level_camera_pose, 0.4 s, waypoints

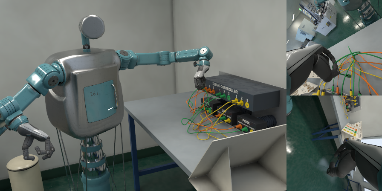R -404 466 918, 6 86 -51, 94 12 31, 12, tips 17 28 107, 18 66 108, 6 44 74. L 309 431 1604, 16 98 -12, 62 -1 79, 0, tips 18 -37 106, 20 -51 108, 7 -45 63. Base. Camera 653, -2 26 96, 100 7 0
R399616479506586449594512531012t500500500i500500500m500500500 L577608651516598488562499579000t500500500i500500500m500500500 B500500500

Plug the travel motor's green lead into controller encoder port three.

Rt500499500 L553608647513598484577500564000t501489494i501510494
